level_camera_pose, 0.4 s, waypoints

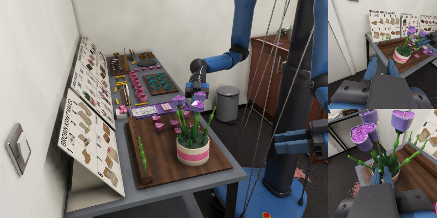R 98 483 857, -14 51 -85, -99 -3 15, 11. L 277 403 517, -88 34 33, 35 0 94, 30. Base. Camera 660, -3 48 88, 100 6 0
R524621464486551415401497515011 L569601379412534533535500594030 B500500500

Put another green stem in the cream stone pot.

R524621464486552415401497515028
